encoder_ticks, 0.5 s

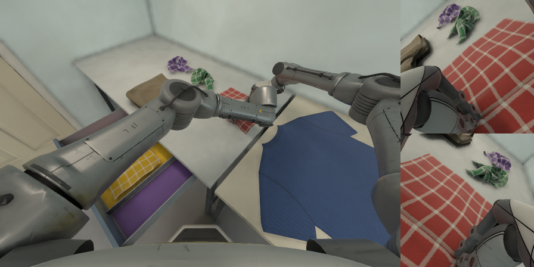R joints 71 51 -80 61 116 -42 -40, 795 -312 818, 0 1 -100, 65 76 1, 0, tips 18 44 134, 25 53 135, 8 54 136, -11 52 131. L joints 87 -8 -96 55 61 -88 126, 668 -185 817, 0 1 -100, -77 -64 -1, 0, tips 19 -53 132, 27 -57 137, 6 -48 133, -11 -52 132. Torso joints 682. Base. Head 0 52. Camera 132 -4 1374, 62 0 -79, 0 -100 0
2854,2627,1137,2739,3371,1570,1598,0,18,44,134,25,53,135,8,54,136,-11,52,131,3039,1961,958,2676,2747,1042,3480,0,19,-53,132,27,-57,137,6,-48,133,-11,-52,132,682,0,0,2048,2047,2635

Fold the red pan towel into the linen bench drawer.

2855,2630,1137,2743,3370,1570,1600,0,21,74,119,20,34,127,6,43,130,-11,51,131,3042,1966,961,2686,2747,1037,3483,0,21,-76,120,20,-35,126,6,-44,130,-11,-52,132,682,0,0,2048,2047,2635
